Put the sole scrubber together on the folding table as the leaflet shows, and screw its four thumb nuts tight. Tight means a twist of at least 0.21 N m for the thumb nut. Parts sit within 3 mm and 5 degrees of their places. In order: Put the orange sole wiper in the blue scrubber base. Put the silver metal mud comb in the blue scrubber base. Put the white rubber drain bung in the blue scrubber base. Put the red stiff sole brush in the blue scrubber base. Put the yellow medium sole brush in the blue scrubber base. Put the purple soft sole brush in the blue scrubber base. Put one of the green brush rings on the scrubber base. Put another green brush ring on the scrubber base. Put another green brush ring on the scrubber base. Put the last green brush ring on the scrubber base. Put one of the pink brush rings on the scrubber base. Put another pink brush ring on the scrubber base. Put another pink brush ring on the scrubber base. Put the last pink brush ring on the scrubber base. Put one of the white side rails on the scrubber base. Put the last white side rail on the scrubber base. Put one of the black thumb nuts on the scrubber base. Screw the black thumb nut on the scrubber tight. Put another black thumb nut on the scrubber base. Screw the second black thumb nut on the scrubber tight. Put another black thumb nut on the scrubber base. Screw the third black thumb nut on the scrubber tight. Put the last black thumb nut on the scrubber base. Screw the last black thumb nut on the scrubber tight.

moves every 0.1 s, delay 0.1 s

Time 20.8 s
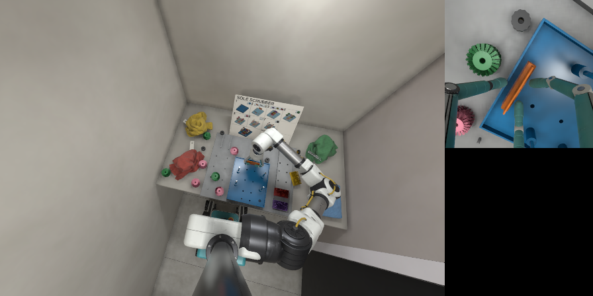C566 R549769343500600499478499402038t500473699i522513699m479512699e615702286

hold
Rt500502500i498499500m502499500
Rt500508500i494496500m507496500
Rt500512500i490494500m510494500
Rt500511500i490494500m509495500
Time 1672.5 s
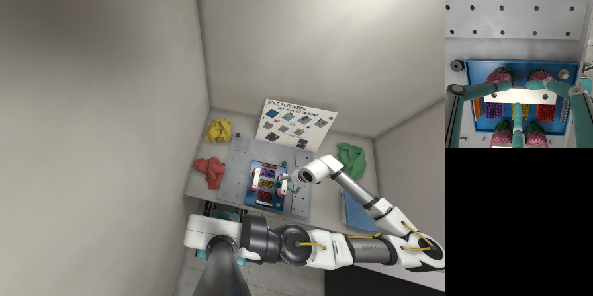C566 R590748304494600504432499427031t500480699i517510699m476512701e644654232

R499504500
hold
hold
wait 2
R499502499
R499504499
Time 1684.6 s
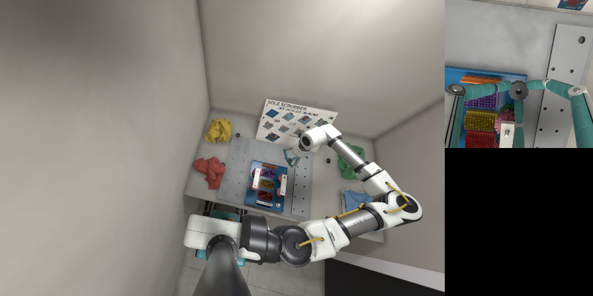C566 R598745339501600500584500445025t500481699i516510699m484510699e641653262

R495493489500474500500
R494493489500475500500
R494493489500475500500
R494494488500475500500
R495494488500475500500i485488494m515488494
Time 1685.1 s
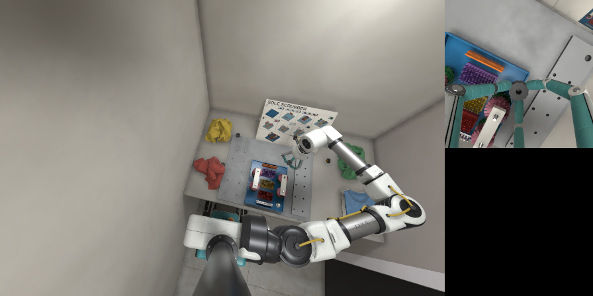C566 R596742335500600500598500478025t500481699i516510699m484510699e642653259

R495494488500475500500
R495493489500475500500e502496492
R495493489500474500500
R495493489499474500500
R495493488499475500500
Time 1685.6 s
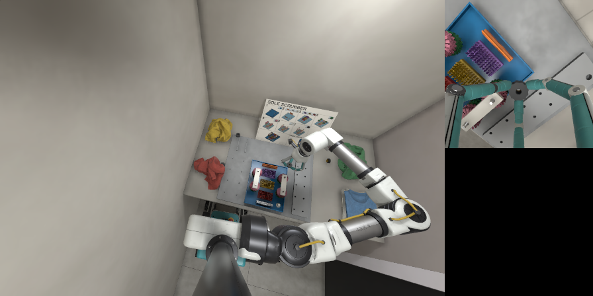C566 R594740331500600501600500510025t500481699i516509699m484509699e643651256

R494493488500475499500
R494493489500475500500
R494493489500474500500
R495493490500475500500
R495494490500475500500
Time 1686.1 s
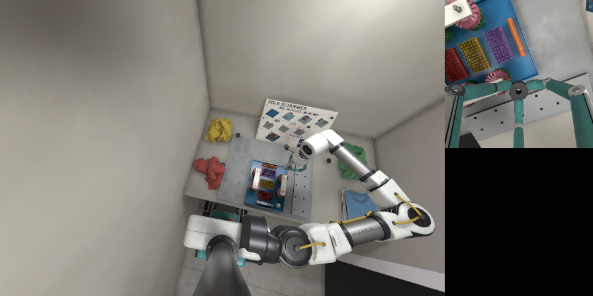C566 R592737326500600501588500547025t500481699i516509699m484509699e643651253

R494496490500475500500
R494498490500475500500
R495501490500474500500e501498492
R495502490500474500500
R496503490500475500500
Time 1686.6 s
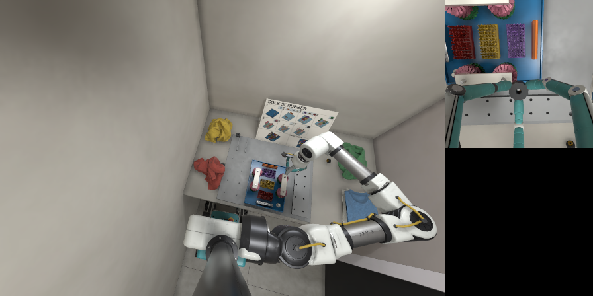C566 R590736322500600501569499573025t500481699i516509699m484509699e644651251

R495503489500475500500
R495503490500475500500
R495502490500475500500
R495502490500475500500
R496502490500475500500
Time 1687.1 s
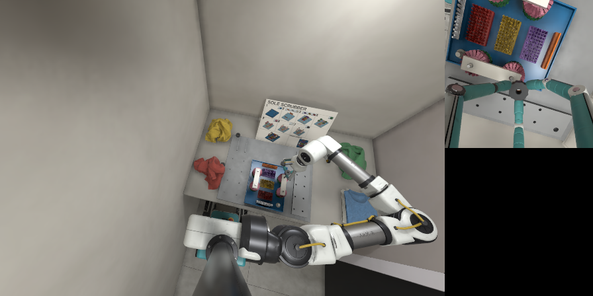C566 R588739318500600501536499593025t500481699i516509699m484509699e644652249

R496502491500476500500
R497503493500479500500
R497505495500482500500
R497506496500485499500i485487494m515487493
R498506498500488499500
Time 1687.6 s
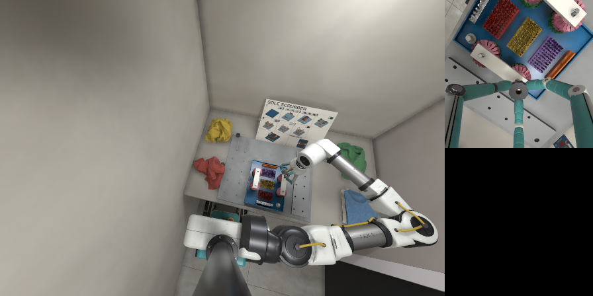C566 R587741315499600501506499600025t500481699i516509699m484509699e644653247

R498505499500491500500
R499503500500495500500
R499501499
hold
hold
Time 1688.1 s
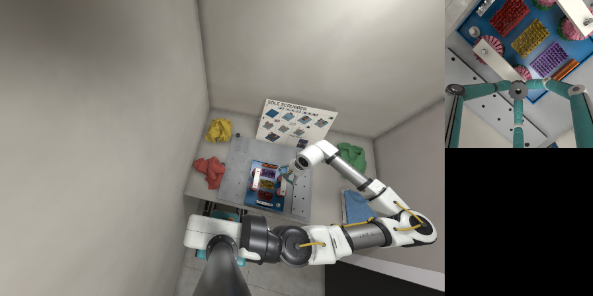C566 R587743315500600501496499600025t500480699i517508699m484508699e644653248

R499500499
R500501499
R500502499
R499502499
hold
hold
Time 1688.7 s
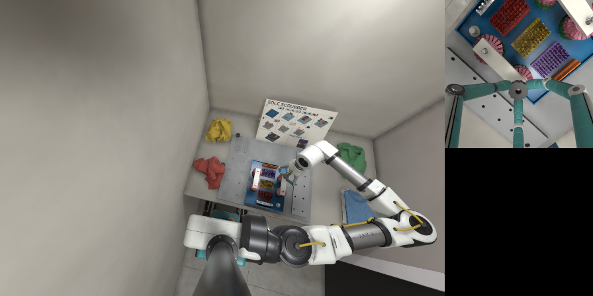C566 R588744315500600501496499600025t500480699i517508699m484508699e644653248

hold
R498499500
hold
R498500501
hold
R498501500
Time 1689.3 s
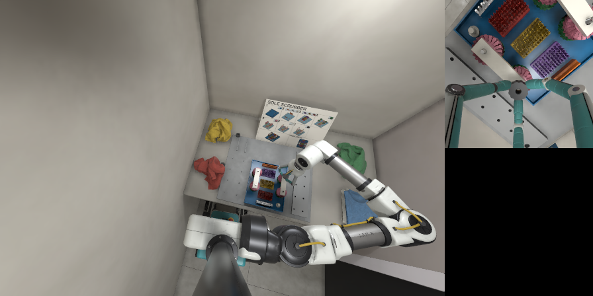C566 R587744315500600501496499600025t500480699i517508699m484508699e644653248

R498502499
hold
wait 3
R499499499
R499500499
hold
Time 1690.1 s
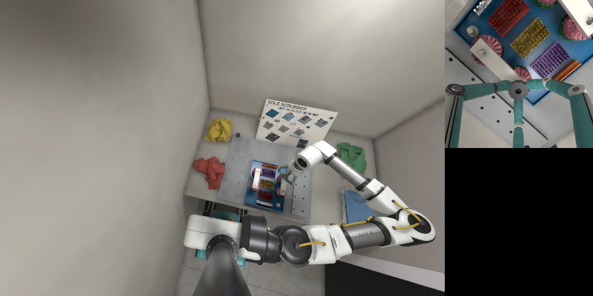C566 R587745315500600501496499600025t500480699i517508699m484508699e644653248

R500501499
hold
hold
hold
hold
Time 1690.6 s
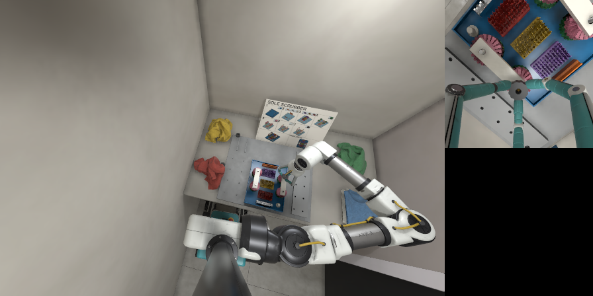C566 R587746315500600501496499600025t500480699i517508699m484508699e644654248

R498500500
R499501500
hold
R499500499
hold
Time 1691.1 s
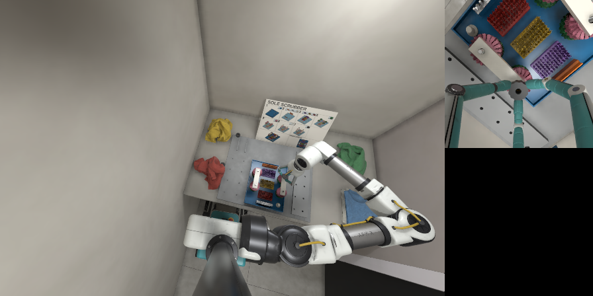C566 R588746315500600501496499600025t500480699i517508699m484508699e644654249

Rm514488494
hold
hold
R499500499
hold
R498501499
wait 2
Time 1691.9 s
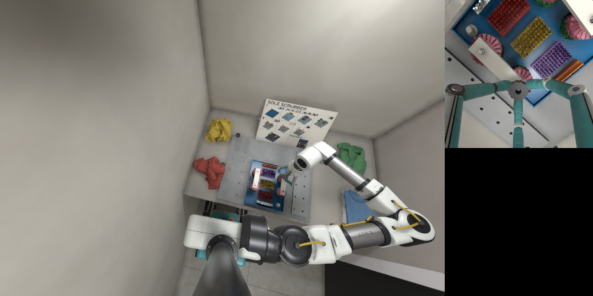C566 R587747315500600501496499600025t500480699i517508699m484508699e644654249

hold
hold
R499499499
R499500500
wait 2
Rt500516495i484488493m516488493
hold
Rm516488494
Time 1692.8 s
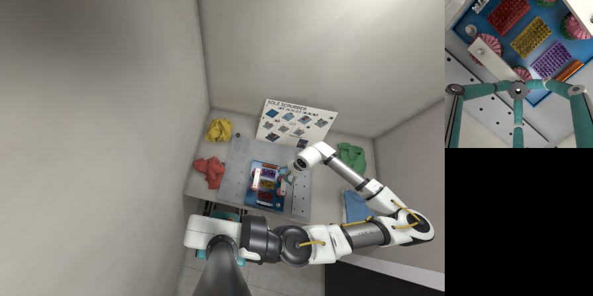C566 R588747315500600501496499600025t500480699i516508699m484508699e644654249

hold
R499500499
R499501499
hold
Rt500517495i483487493m517487493
Rt500519494i480485491m520486491
Rt500521493i478484490m522484490
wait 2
R499501499500520500500
R499501499500540500500e500498497
R499501499500557500500
R499501499500563500500
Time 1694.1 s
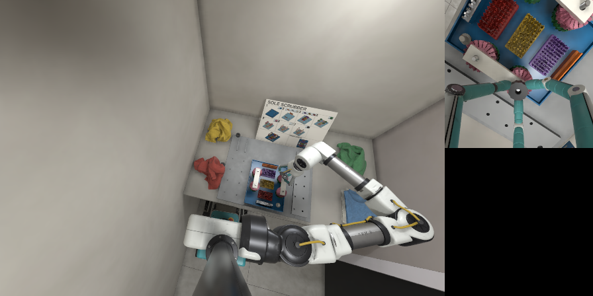C566 R588748316500600501528499596024t500480699i516508698m484508699e644655249

R498501498500565500500
R499501498500565500500
R498501499500566500500
R498501499500566500500
R498501499500566500500e501499498
